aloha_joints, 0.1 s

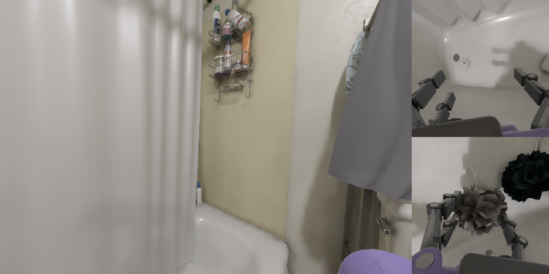R joints 63 50 -31 75 46 -70 72, 633 -300 193, 3 -3 -100, -71 -71 0, 87. L joints 58 7 -26 106 -29 -105 37, 602 40 363, 43 35 -83, 17 -94 -31, 128. Torso joints 58. Head -50 5. Camera 282 -70 1024, 64 -76 -9, -77 -64 0
[1.010, 0.120, -0.458, 1.842, -0.501, -1.833, 0.637, 1.00, 1.095, 0.873, -0.538, 1.305, 0.803, -1.229, 1.248, 0.68, 0.058, -0.873, 0.088]

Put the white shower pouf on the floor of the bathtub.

[1.010, 0.120, -0.458, 1.843, -0.502, -1.833, 0.638, 1.00, 1.103, 0.827, -0.550, 1.215, 0.775, -1.165, 1.221, 0.56, 0.058, -0.872, 0.089]
